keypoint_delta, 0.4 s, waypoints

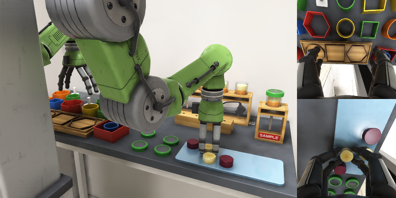R 171 361 635, 0 100 0, -25 0 -97, 23, tips 18 -20 147, 18 19 147, -18 20 146, -18 -20 146. L -282 249 907, 0 100 0, 90 0 -44, 126, tips 18 74 147, 18 -74 147, -18 -74 147, -18 74 147. Base. Camera 387, -1 31 95, 100 2 0

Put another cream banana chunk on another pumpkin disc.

R500500500497500486504500514t500507500i500493500m500495500r500507500 L500500500 B500500500
